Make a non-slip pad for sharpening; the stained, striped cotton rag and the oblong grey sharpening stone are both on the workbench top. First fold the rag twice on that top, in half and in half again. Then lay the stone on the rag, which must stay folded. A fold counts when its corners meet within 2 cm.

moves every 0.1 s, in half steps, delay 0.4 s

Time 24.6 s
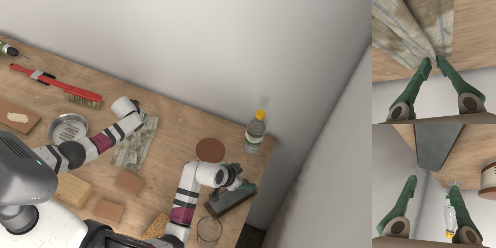C555 R552780396557574535448500585073e491765331 L459795470514586549404501526018e417740394

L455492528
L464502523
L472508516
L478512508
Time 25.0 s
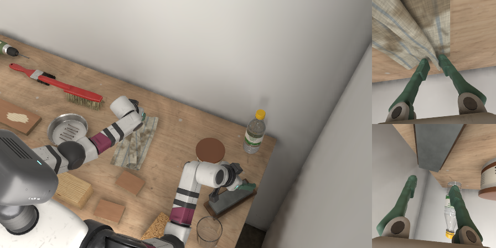C555 R553780396557574535448500585073e491765331 L457794471514586549404501526022e416741394

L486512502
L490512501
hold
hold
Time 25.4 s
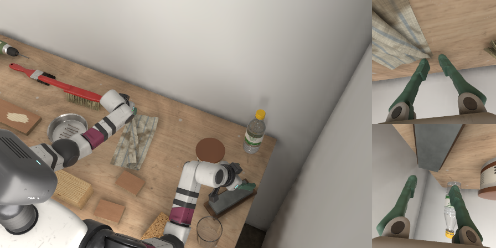C555 R552780397558574535448500585073e491765331 L449794476514586549404501527022e411743397

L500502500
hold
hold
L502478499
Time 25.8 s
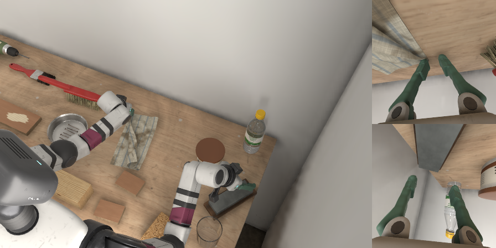C555 R552780396557574535448500585073e491765331 L446797477514586549404501527022e410744397

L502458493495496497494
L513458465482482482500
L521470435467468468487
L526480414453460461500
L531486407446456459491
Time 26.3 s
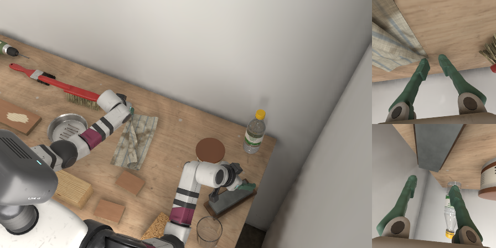C555 R552780396557574535448500585073e491765331 L447793477514586549403501526022e410744397

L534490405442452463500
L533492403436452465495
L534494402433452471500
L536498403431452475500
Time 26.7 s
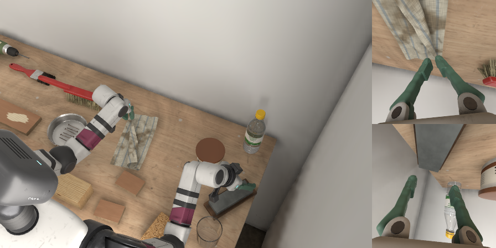C555 R553780396557574535448500585073e491765331 L451787462526592530404528498005e409748394

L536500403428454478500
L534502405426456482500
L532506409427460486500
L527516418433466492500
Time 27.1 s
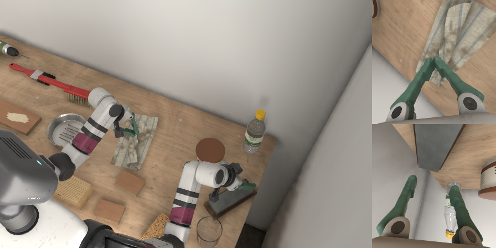C555 R552780396557574535448500585073e491765331 L458786441543590499422537449000e407752390

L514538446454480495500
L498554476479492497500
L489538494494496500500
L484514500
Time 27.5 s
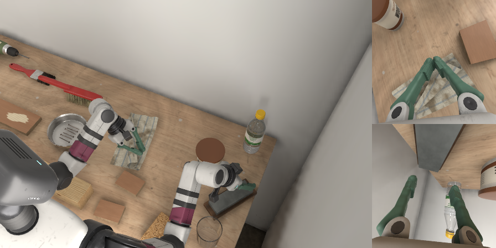C555 R552780396557574535448500585073e491765331 L465787421558576471447508415000e405756385

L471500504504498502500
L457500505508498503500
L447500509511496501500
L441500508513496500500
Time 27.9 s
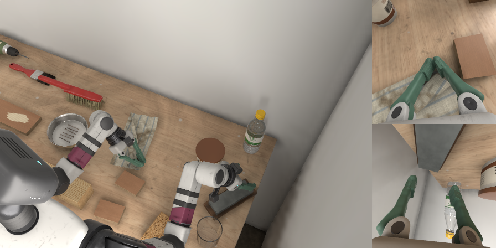C555 R552780397557574535448500585073e491765331 L465795416561571464454496412000e403760382

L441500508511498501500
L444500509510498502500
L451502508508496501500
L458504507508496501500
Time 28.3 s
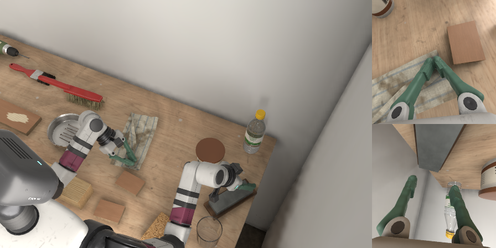C555 R553780396557574535448500585073e491765331 L455795418561574471456501410000e397763379

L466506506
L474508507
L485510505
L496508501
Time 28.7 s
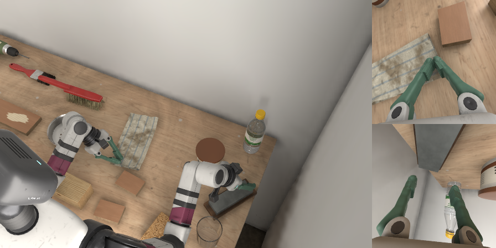C555 R552780396557574535448500585073e491765331 L444795420561576479458508409000e389767376

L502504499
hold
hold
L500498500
